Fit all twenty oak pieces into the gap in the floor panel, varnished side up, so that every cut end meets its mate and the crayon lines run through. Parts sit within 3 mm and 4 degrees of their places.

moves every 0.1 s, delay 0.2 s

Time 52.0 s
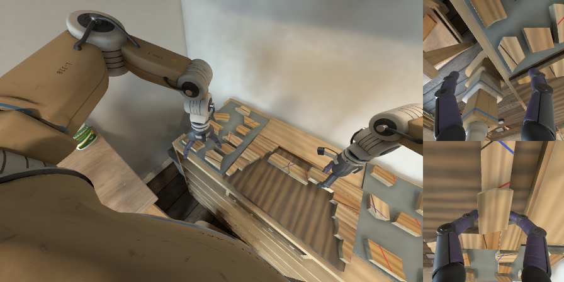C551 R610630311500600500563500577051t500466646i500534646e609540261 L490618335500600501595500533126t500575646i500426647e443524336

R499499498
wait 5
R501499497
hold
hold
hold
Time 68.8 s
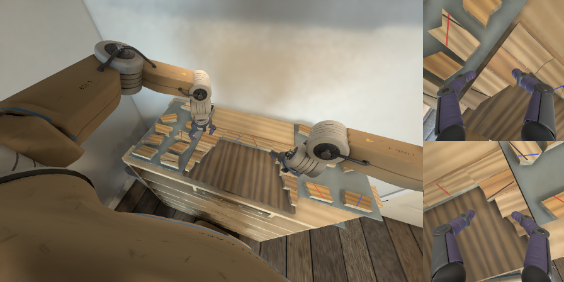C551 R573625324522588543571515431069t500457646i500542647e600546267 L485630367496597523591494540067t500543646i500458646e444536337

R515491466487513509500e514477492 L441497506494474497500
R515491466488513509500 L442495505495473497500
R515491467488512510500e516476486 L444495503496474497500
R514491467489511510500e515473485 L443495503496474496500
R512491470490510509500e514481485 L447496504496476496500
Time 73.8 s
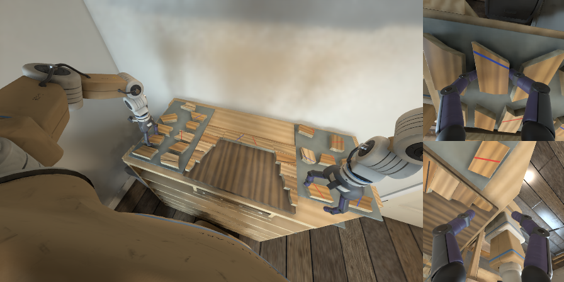C551 R588617291500600500534500406069t500457646i500542647e618525252 L423643372499600500515500599051t500533646i500466646e406544329

L503487498501498500500
L506482497501494500500
L513480495500488500500
L522482493499480500500e509492505
L532486492500471500500
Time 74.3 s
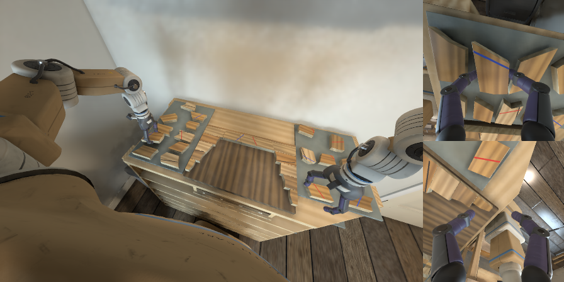C551 R588617291500600500534500406069t500457646i500542647e618525252 L425637371499600501509499600051t500533646i500466646e405542328

L539491489500463500500
L543495487500459500500
L545495487500459499500e524499509
L545495486500458499500e529495512
L546495487499457499500e533495511
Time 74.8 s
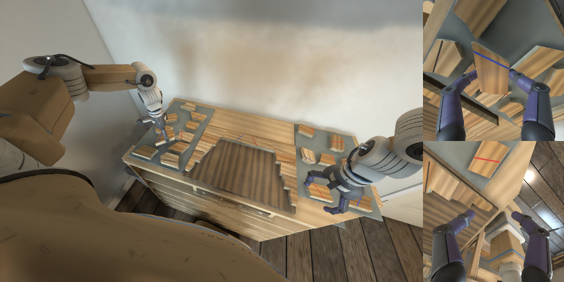C551 R588617291500600500534500406069t500457646i500542647e618525252 L445632367499600501449499586051t500533646i500466646e410541331

L545496487499457500500e534499508
L545496488500456500500e536498507
L545496488500457500500e538497505
L545495488500458499500e538497504
L544496488500458499500e539497502
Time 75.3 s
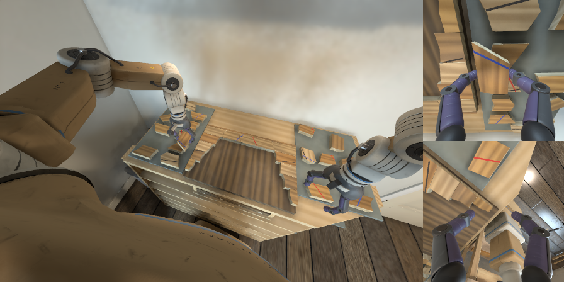C551 R587617291500600500534500406069t500457646i500542647e618525252 L469631361499600500403499523051t500533646i500466646e426539336

L544496487500457500500e541499499
L544495488500457500500e544497497
L544495488501457499500e542498495
L544494489501458499500e542500492
L541496489500461500500e543505488
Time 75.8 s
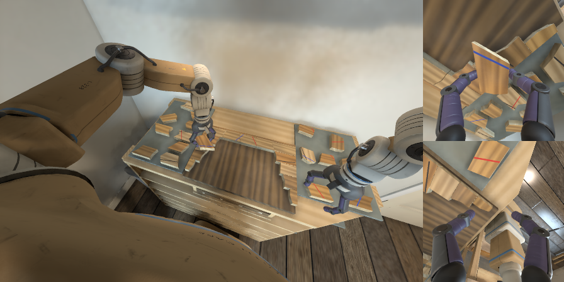C551 R587617291500600500534500406069t500457646i500542647e618525252 L494630356499600499415499447051t500533646i500466646e447537336

L535497490500466500500e538507487
L526499491501474499500
L516502494501483499500
L508502497500491499500
L502502498500497500500
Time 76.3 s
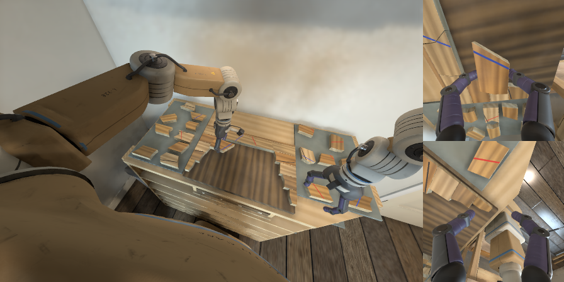C551 R587617291500600500534500406069t500457646i500542647e617525252 L512629352500600500462500408051t500533646i500466646e465539331

L499501499
hold
hold
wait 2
L497499499
L496499499
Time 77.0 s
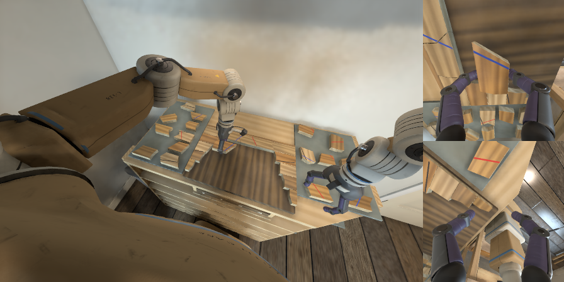C551 R587617291500600500534500406069t500457646i500542647e618525252 L514630352500600500467500406051t500533646i500466646e469541330

hold
hold
hold
L498502498
L498506498
L498510499
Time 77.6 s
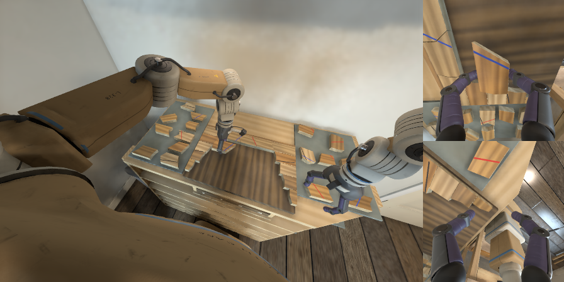C551 R587617291500600500534500406069t500457646i500542647e618525252 L513631352500600500466500406051t500533646i500466646e468541330

L499513499
L498514498
L498512499
L498510499
L498507499
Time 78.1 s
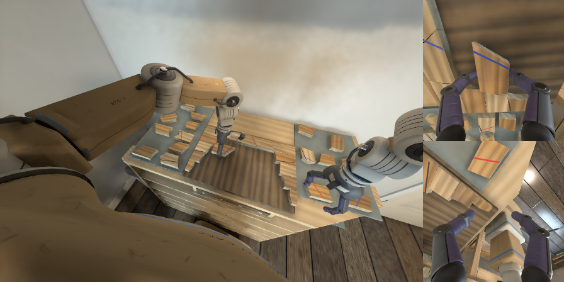C551 R587617291500600500534500406069t500457646i500542647e618525252 L513638352500600499466499406051t500533646i500466646e469545329

L499504498
L499501498
hold
hold
Lt500491498i500515497
Lt500501500i500501500
